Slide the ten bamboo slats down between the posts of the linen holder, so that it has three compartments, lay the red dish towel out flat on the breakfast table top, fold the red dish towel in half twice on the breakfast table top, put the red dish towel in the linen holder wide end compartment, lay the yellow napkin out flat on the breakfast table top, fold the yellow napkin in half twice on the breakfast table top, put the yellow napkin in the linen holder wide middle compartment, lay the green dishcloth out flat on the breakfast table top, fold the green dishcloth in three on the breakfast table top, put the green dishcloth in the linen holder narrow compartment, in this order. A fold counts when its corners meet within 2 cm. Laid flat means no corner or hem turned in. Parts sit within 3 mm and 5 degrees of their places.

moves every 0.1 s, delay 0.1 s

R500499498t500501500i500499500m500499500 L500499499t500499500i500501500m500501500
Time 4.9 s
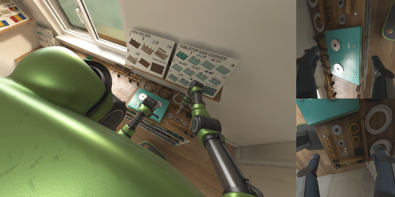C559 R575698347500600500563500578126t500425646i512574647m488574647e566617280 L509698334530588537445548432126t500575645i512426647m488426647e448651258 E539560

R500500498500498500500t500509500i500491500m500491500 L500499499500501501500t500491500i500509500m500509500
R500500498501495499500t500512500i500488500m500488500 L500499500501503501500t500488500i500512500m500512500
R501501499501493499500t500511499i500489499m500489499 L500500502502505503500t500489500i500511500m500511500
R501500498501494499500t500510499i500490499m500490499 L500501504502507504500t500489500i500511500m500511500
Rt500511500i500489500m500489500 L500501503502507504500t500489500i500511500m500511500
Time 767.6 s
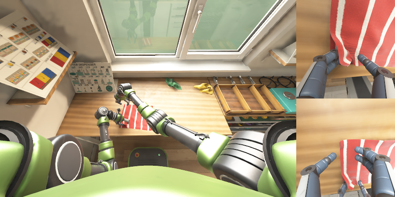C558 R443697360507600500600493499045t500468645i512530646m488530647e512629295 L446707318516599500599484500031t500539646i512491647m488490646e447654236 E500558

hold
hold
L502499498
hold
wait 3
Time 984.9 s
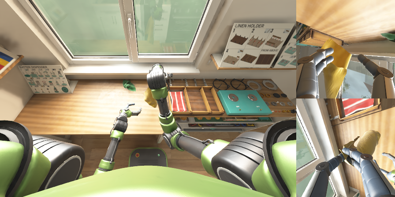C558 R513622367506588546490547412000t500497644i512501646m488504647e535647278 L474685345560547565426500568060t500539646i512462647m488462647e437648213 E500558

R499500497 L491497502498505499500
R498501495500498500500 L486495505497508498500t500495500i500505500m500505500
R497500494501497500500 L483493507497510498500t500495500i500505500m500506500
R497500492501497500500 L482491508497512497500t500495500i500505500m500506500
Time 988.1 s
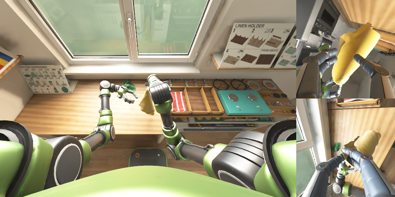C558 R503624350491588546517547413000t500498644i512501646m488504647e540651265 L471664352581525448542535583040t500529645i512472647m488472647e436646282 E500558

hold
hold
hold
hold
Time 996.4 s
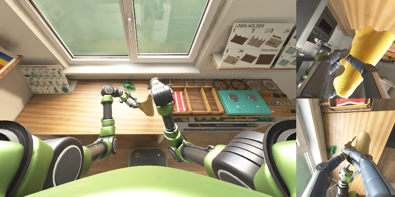C558 R508630346495592539513540409000t500498644i512501646m488504647e543652262 L476665339576545453533535587000t500505645i512498647m488497646e440652266 E500558

R512516485492506498500 L485488490509495518500
R511516486492505498500 L488488490509496518500
R511517486492505498500 L491489490509496518500
R510517487492505498500 L493490490509496518500
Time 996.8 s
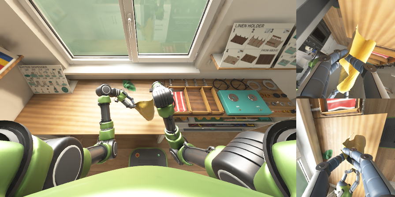C558 R512635341499595532508532405000t500497644i512501646m488504647e545653259 L471662336568563462522532592000t500505645i512498647m488497646e441653261 E500558

R509517487492505498500 L495491489508496518500
R508516486492505498500 L497492489508496517500
R508516485493505499500 L499493488508496516500
R508516485493505499500 L500495488508496516500
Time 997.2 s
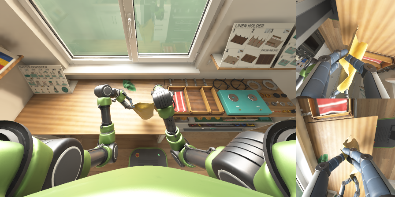C558 R514640337502597523504523403000t500497644i512501646m488504647e546653257 L469660334555578472512526596000t500504645i512498647m488497646e442654257 E500558

R507517486493505499500 L500495488508496516500
R507517486493505498500 L500494488508496516500
R507518486493505498500 L500493488507496516500
R506517486493505498500 L500493488507496516500
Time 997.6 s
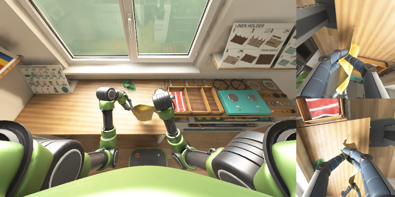C558 R517646333505599516499516401000t500497644i512501646m488504647e548654255 L468658330542589481503519598000t500504644i512498647m488497646e444654252 E500558

R505516485493504499500 L500494488507496516500
R504515485493504499500 L500495488508496516500
R502515485494504499500 L500497488508496516500
R501516486494505498500 L499498488508496515500t500473482
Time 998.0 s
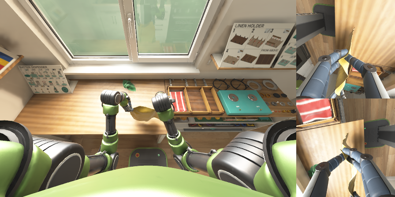C558 R519651328507599508494508401000t500497644i512501646m488504647e549654252 L468657327526596490496511599000t500504644i512498647m488497646e444654248 E500558

R500515488494504498500 L499498489507497513500
R500512490495503499500 L499498491505497510500
R500507494 L500498494503498507500
R500503496 L500499497
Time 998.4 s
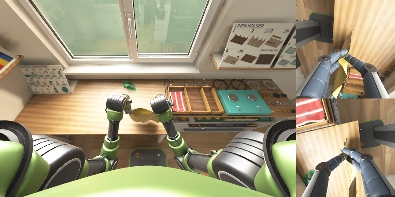C558 R519656324509600501490502401000t500497644i512501646m488504647e550654251 L467656324512599499491502600000t500504644i512498647m488497646e443654243 E500558

hold
hold
hold
hold
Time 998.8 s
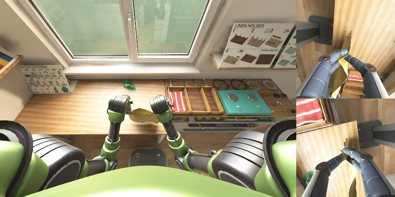C558 R519657324509600500489501401000t500497644i512501646m488504647e551654250 L467656324509600500490501600000t500504644i512498647m488497646e443654243 E500558

hold
hold
hold
hold
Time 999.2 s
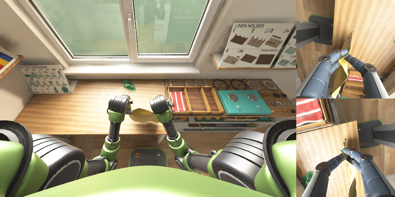C558 R519657324509600500489501401000t500497644i512501646m488504647e551654250 L467656324509600500490501600000t500504644i512498647m488497646e443654243 E500558

hold
hold
hold
hold
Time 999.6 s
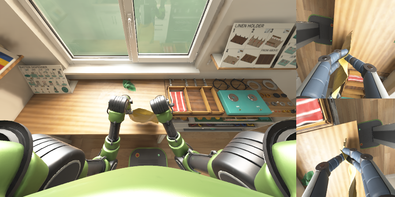C558 R519657324509600500489501401000t500497644i512501646m488504647e551654250 L467656324509600500490501600000t500504644i512498647m488497646e443654243 E500558

R500500495499501500500 L499500494499500500500
R501501490497501500500 L498500490497501500500
R501502484494501501500 L497501485494501499500
R502503480492501501500 L497502482492501499500
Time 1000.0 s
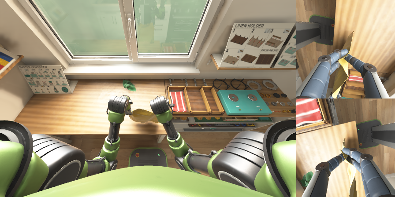C558 R519657322509600498488499401000t500497644i512501646m488504647e551654250 L467656322509600498491503600000t500504644i512498647m488497646e442654242 E500558

R502504479491501501500 L497504481491501499500
R502505481490501501500 L498506482490501499500
R502507485490501501500 L498507485490501499500
R502508489490501501500 L498508489490501499500
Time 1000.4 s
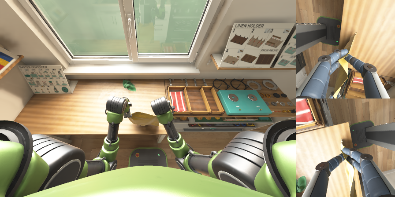C558 R519659316507599489487490401000t500497644i512501646m488504647e552654249 L466658317510599488492512599000t500504644i512498647m488497646e442654241 E500558

R501509494491500501500 L498509494492500500500
R501509498493500501500 L499510498494500500500
R500510502495500501500 L500511501495500500500
R500512505 L500513503
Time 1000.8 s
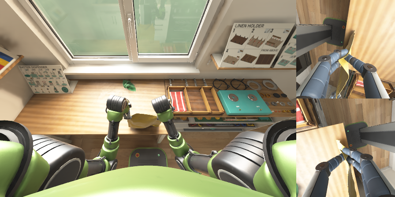C558 R520662314506598479487480403000t500497644i512501646m488504647e551654249 L465661315510597480492521597000t500504644i512498647m488497646e443654242 E500558

R500513508498500500500 L500514507497501500500
R500515510498500500500 L501516510
R501516512 L501518513498500500500
R501519513 L502520514
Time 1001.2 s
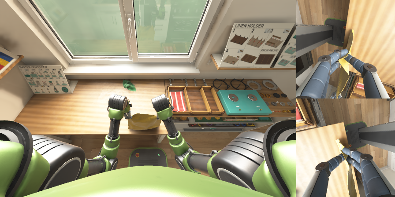C558 R520666317506597476487477404000t500497644i512501646m488504647e551654250 L465665317510597476493524597000t500504644i512498647m488497646e443654243 E500558

R501523516499500500500 L501522517
R500526519 L500524520499500500500
R500528522499501501500 L500526523
R500529524499500501500 L500527525
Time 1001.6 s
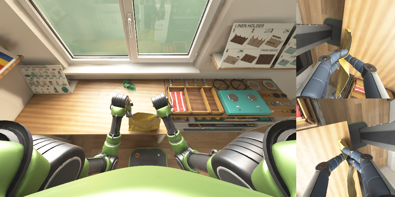C558 R520673322506597475487476404000t500497644i512501646m488504647e551654251 L466673323511596475493526596000t500504644i512498647m488497646e443654245 E500558

R501530526 L500529526499500500500
R502531527499500500500 L500530526
R502531527 L500531526499500499500
R503531526499501500500 L500532525
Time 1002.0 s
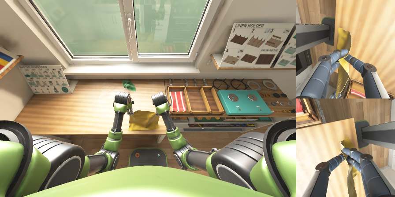C558 R520683330506596473487474404000t500497644i512501646m488504647e549654254 L466682331511596473493528596000t500504644i512498647m488497646e444654250 E500558

R502530526 L500531525499500500500
R502529526498500501500 L501530525499500500500
R501528526 L502529526498500500500
R501527526498500501500 L502528527
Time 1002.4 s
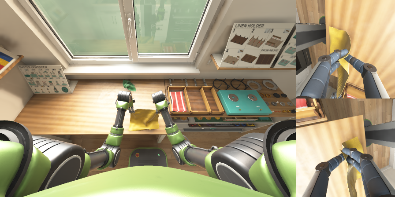C558 R520693339505596471486472405000t500497644i512501646m488504647e548653259 L466692339511595471493530595000t500504644i512498647m488497646e445654255 E500558

R501528526498500500500 L502527528498501500500
R500528526498500500500 L501526527498501500500
R499527526498500500500 L501525526
R499525526 L501524526498500500500
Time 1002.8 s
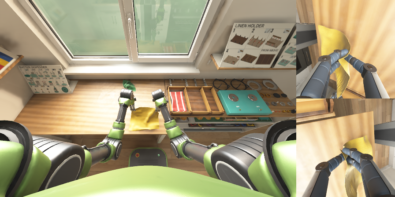C558 R520702347505595468487469406000t500497644i512501646m488504647e546652267 L466701348511594468494532594000t500504644i512498647m488497646e447653263 E500558

R499523525498501501500 L501522526
R499520524 L500520526498500500500
R500517523498500501500 L499518525498500499500
R501515522498500500500 L499516525498500499500
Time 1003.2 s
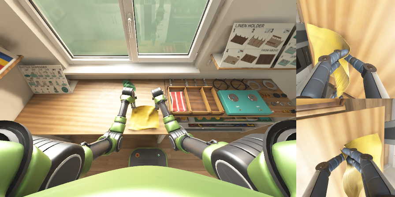C558 R520709355504594466486467407000t500497644i512501646m488504647e543649275 L466708356511593466494535594000t500504644i512498647m488497646e448650272 E500558

R501514522498500500500 L499515523498500500500
R501514522498500500500 L499513522498500500500
R501513522498500501500 L499512521498500500500
R501512522498500501500 L499511520498500500500
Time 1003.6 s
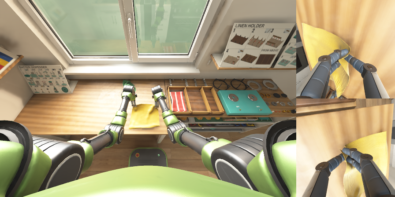C558 R520714362504593463486464408000t500497644i512501646m488504647e542645283 L466713364511592463494538592000t500504644i512498647m488497646e449647281 E500558

R500510521498501501500 L500510519498500500500
R500508520498501500500 L501509518498500500500
R500506517 L501507516
R501504513499500500500 L501505513499500500500
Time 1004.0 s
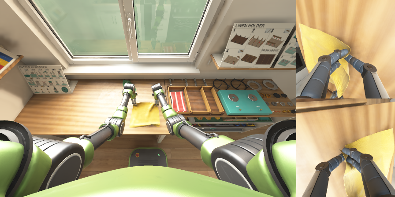C558 R520718369503592460486461409000t500497644i512501646m488504647e540640293 L466717370512591460494540591000t500504644i512498647m488497646e449642290 E500558

R501502508
hold
hold
hold
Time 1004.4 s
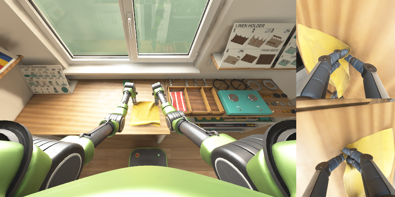C558 R520719372503591460486460409000t500497644i512501646m488504647e539636298 L466718373512591460494541591000t500504644i512498647m488497646e450639295 E500558

hold
R501495496 L499495497
R501490492501500500500 L499491493501500500500
R501482487502500500500 L499483487502500500500
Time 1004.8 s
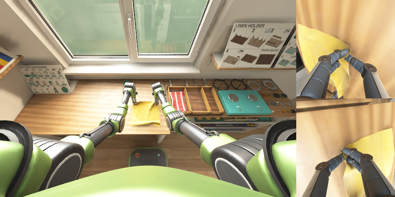C558 R521718372503591460486461409000t500497644i512501646m488504647e539636298 L466717372512591460494541591000t500504644i512498647m488497646e450639295 E500558

R501476481503500500500 L498478480503500500500
R500471477503500499500 L499473476503500500500
R500469474503499499500 L499470474503500500500
R499469473503499499500 L499469473503500500500
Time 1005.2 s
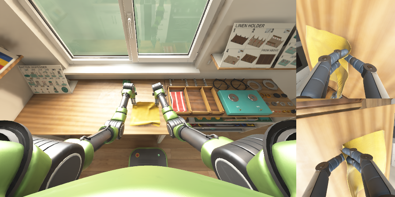C558 R521711367504593463486464408000t500497644i512501646m488504647e541642290 L465711367512592463494538592000t500504644i512498647m488497646e449644287 E500558

R500470472503499500500 L499469472503500500500
R501470471503500500500 L498469470503500501500
R501469470503500500500 L499469468503500501500
R501467467503500499500 L498468466504500501500
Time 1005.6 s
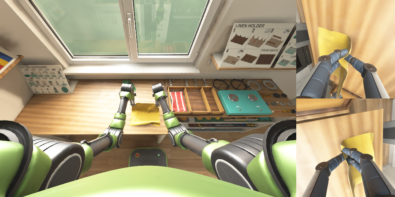C558 R521702358504594467486468406000t500497644i512501646m488504647e543647279 L465701359511594467494534594000t500504644i512498647m488497646e448649276 E500558

R500467464504500499500 L499468464504500500500
R500467460504500499500 L499468461504499500500
R500468457504499499500 L500468458504499500500
R500469456504499499500 L501468456504499501500
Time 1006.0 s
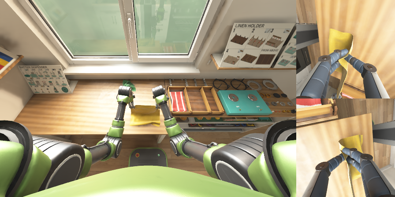C558 R521693349505596471486472405000t500497644i512501646m488504647e545651269 L465692349511595471494530595000t500504644i512498647m488497646e447652265 E500558

R501470455504499499500 L502468455504500501500
R500469454504500500500 L501467454504500501500
R500468454503500500500 L500467454504500500500
R500471458503500500500 L500470459503500500500
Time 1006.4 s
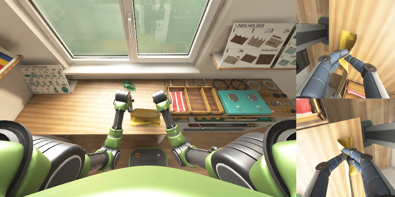C558 R521683336506597476487477404000t500497644i512501646m488504647e548654257 L465682336511597476493525597000t500504644i512498647m488497646e445654253 E500558

R500476465 L500476467502500500500
R501485477 L501484479
L500492489
R500497495500500500500
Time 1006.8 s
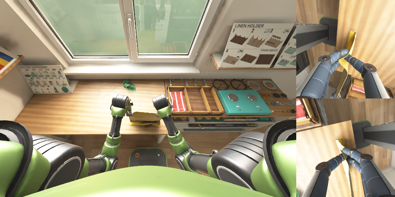C558 R521675324506598479487480403000t500497644i512501646m488504647e551654250 L465674325510597480493521597000t500504644i512498647m488497646e443654244 E500558

R500499498
hold
hold
hold
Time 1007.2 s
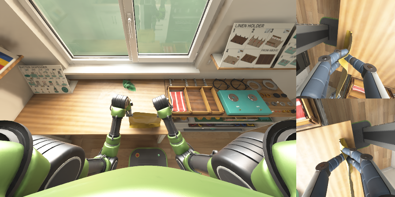C558 R521674323506598479487480403000t500497644i512501646m488504647e552654249 L465673324510597479493522597000t500504644i512498647m488497646e443654244 E500558

hold
hold
R500499500 L500498499
R500493499e500494501 L500493499e500494500
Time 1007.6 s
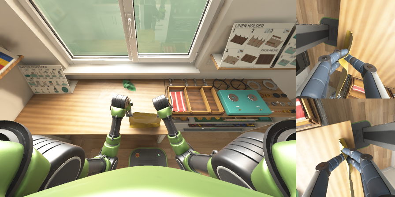C558 R521674323506598479487480403000t500497644i512501646m488504647e552654249 L465673324510597479493522597000t500504644i512498647m488497646e443654244 E500558

R500485499e500485500 L500485499e500485500
R500475499e499477501 L500475499e500477501
R500467499e499473503 L501467499e501473503
R500466499e498472503 L501466499e501472503
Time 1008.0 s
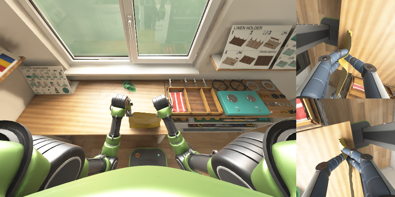C558 R521674323506598479487480403000t500497644i512501646m488504647e552655249 L465673324510597479493522597000t500504644i512498647m488497646e443656244 E500558

R500467499e499472502 L500467499e501472502
R500470499e499472501 L500470499e500472501
R501472499e500472500 L500472499e500472500
R501473499e500472500 L500473499e500472499
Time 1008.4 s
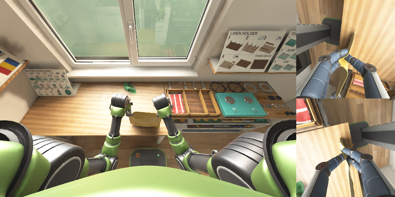C558 R521672323506598479487480403000t500497644i512501646m488504647e551655250 L465672324510597479493522597000t500504644i512498647m488497646e443656245 E500558

R501476499e501472498 L500476499e499472498
R500483499e501476498 L500483499e499476496
hold
hold
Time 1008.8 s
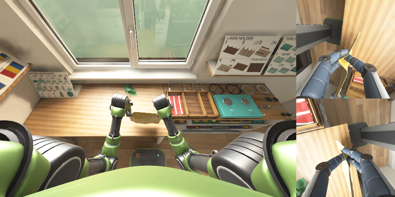C558 R521674323506598479487480403000t500497644i512501646m488504647e552655250 L465673324510597479493522597000t500504644i512498647m488497646e443655244 E500558

hold
hold
hold
hold
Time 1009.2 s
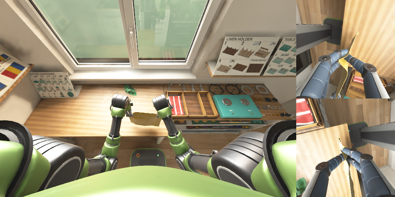C558 R521675323506598479487480403000t500497644i512501646m488504647e552654249 L465674324510597479493522597000t500504644i512498647m488497646e443654244 E500558

hold
hold
hold
hold
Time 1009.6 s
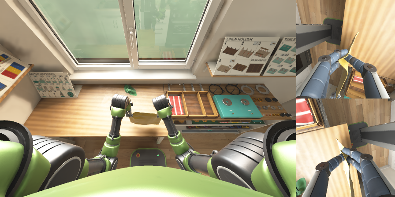C558 R521675323506598479487480403000t500497644i512501646m488504647e552654249 L465674324510597479493522597000t500504644i512498647m488497646e443654244 E500558

hold
R500500494 L500500494
R500500487 L500500488
R500501477 L501501478
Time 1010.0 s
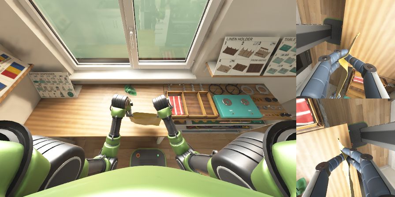C558 R521675323506598479487480403000t500497644i512501646m488504647e552654249 L465674324510597479493522597000t500504644i512498647m488497646e443654243 E500558

R500502468 L501502470
R500503462499500500500 L501502465
R500504460 L500502462
R500504460 L500503461499500500500
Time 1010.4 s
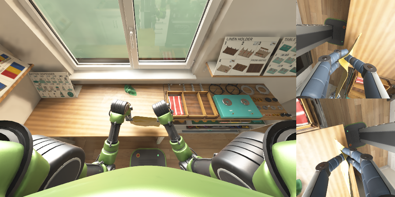C558 R521675313506598479487480403000t500497644i512501646m488504647e556654243 L465674315510597479493521597000t500504644i512498647m488497646e441654236 E500558

R499504460 L500504460
R500503461 L499505460
R500503461499500500500 L499505459499500500500
R500504462 L499504459
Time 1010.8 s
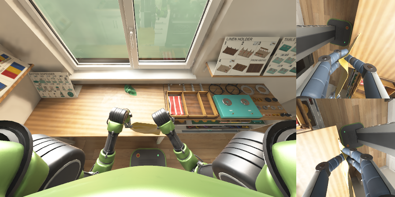C558 R521677303506598479487480403000t500497644i512501646m488504647e562653235 L465676305510597479493522597000t500504644i512498647m488497646e437652224 E500558

R499505463 L499504460
R499505468 L499503466
R499503475 L499502474
R500502484 L499501484
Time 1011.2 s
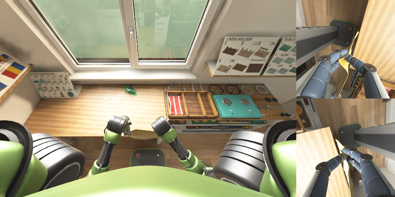C558 R520678291506597478487479403000t500497644i512501646m488504647e570651229 L465677291510597478493522597000t500504644i512498647m488497646e430647212 E500558

hold
R500500497499500500500
hold
hold
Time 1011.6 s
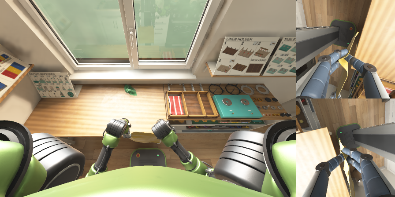C558 R520679288506597478487479403000t500497644i512501646m488504647e573651228 L464677288510597478493523597000t500504644i512498647m488497646e427645208 E500558

hold
hold
hold
R500500500 L501500500
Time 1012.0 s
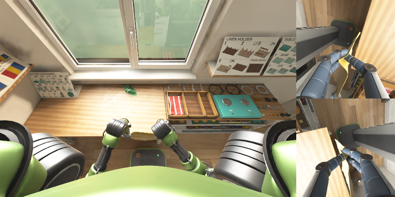C558 R520679288506597477487478403000t500497644i512501646m488504647e573651228 L464677288510597478493523597000t500504644i512498647m488497646e427645208 E500558

R499500500
hold
hold
hold
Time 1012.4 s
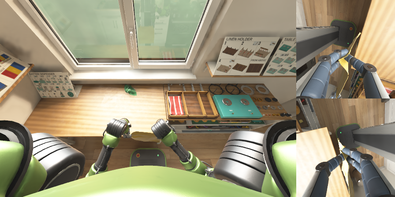C558 R520679288506597477487478403000t500497644i512501646m488504647e573651228 L465677289510597478493523597000t500504644i512498647m488497646e427645209 E500558

hold
hold
hold
hold
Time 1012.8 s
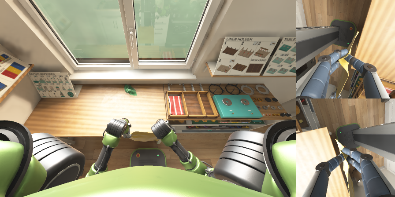C558 R520679288506597477487478403000t500497644i512501646m488504647e573651228 L465677289510597478493523597000t500504644i512498647m488497646e427645209 E500558

hold
hold
hold
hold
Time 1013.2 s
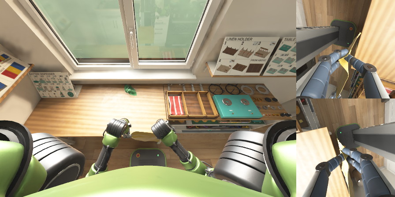C558 R520679288506597477487478403000t500497644i512501646m488504647e573651228 L465677289510597478493523597000t500504644i512498647m488497646e427645209 E500558

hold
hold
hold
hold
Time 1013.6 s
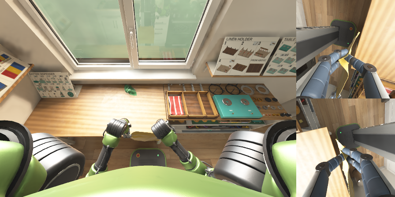C558 R520679288506597477487478403000t500497644i512501646m488504647e573651228 L465677289510597478493523597000t500504644i512498647m488497646e427645209 E500558

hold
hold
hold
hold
